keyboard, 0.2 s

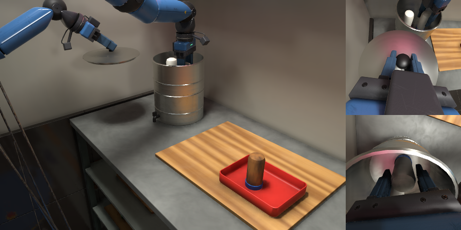R 38 408 1176, -1 100 0, -45 0 -89, 56. L -236 291 1153, 70 64 32, 41 0 -91, 33. Base. Camera 614, -1 45 89, 100 2 0

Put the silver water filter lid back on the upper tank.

R> x40 L> x32
